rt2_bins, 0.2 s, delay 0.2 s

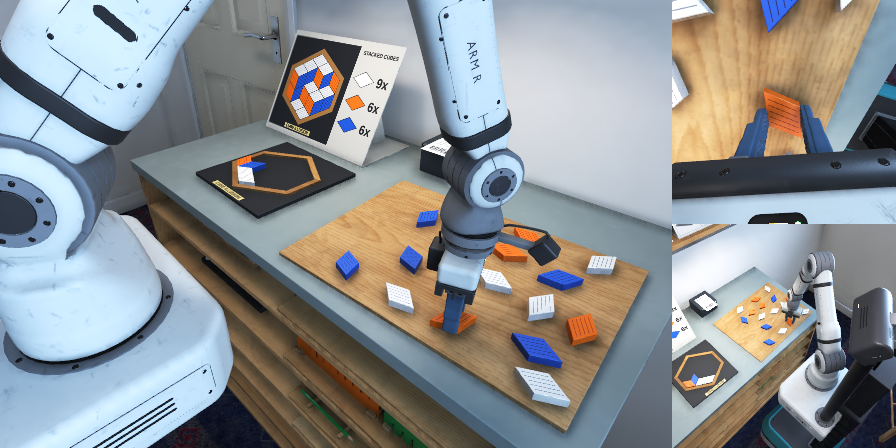R 444 -215 29, -1 0 -100, -92 -38 1, 33. Base. Camera 36 -431 466, 55 63 -54, 74 -67 -2

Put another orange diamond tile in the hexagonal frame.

0 129 129 140 128 128 129 183 128 128 128
